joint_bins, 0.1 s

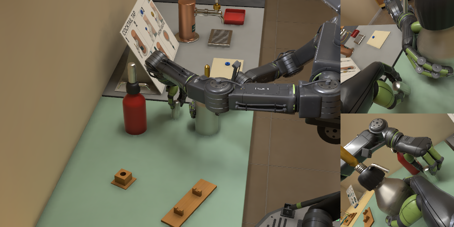R joints 34 28 -59 109 -145 17 -86, 440 104 89, -12 98 -14, 99 12 1, 66, tips 16 6 124, 21 87 125, 4 87 125, -12 89 122, -27 95 107. L joints 86 11 -87 45 114 -83 -79, 570 46 56, 5 13 -99, 36 92 14, 21, tips 15 -30 123, 24 -67 125, 6 -66 124, -10 -40 65, -22 -39 59. Torso joints 354. Base. Camera 25 1679 1226, 27 -77 -57, -95 -31 -2

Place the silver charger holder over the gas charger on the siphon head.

128 128 128 128 128 128 128 135 128 128 128 128 128 128 128 128 128 128 128 128 128 128 128 129 128 128 128 128 127 129 11 128 125 125 128 131 127 128 130 127 128 128 127 128 128 128 128 128 128 128
